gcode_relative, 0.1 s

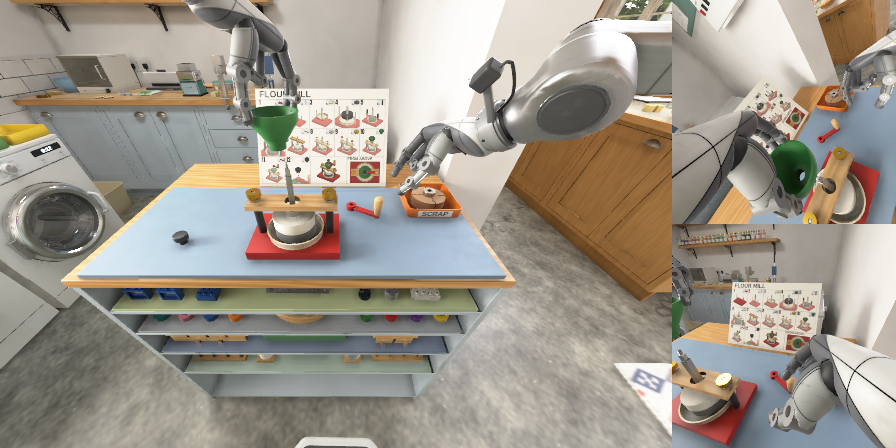R 519 -113 183, 0 58 -82, 100 -1 0, 28, tips 14 20 134, 17 81 135, 6 47 80, -11 44 71. L 540 114 294, 0 1 -100, -87 50 1, 75, tips 11 -6 134, 26 -97 135, 7 -98 135, -11 -46 60. Camera 139 0 382, 77 1 -63, 2 -100 0

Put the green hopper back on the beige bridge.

T1 G91 G1 X0.0 Y0.0 Z0.0 A0.0 B0.0 C0.0 S28.5
T2 G91 G1 X-1.4 Y-3.0 Z-2.0 A0.0 B0.0 C0.0 S60.4
